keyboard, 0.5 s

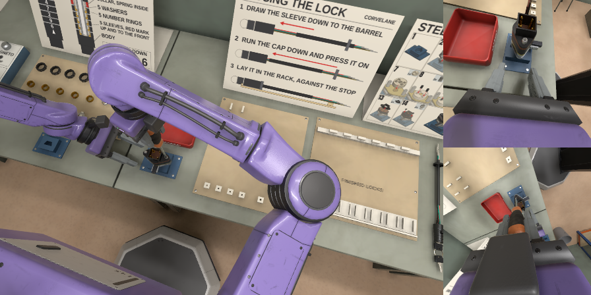R -152 554 247, 2 100 -2, -52 -1 -85, 30. L -249 753 275, 74 64 -21, -27 0 -96, 50. Base. Camera 787, 0 93 36, 100 0 0

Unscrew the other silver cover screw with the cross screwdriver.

R> a2 r6 e44 x30
